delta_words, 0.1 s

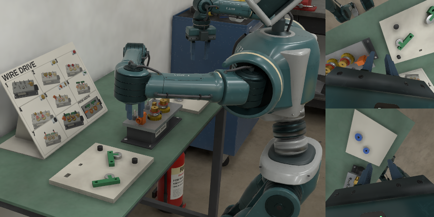R 161 604 1847, 0 100 0, 97 0 26, 45. L -73 667 1425, 0 100 1, -86 0 -51, 30. Base. Camera 791, 1 41 91, 100 -3 0

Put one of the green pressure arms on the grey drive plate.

R down 1 L left 17 down 3 near 43 ccw 15 B500500500
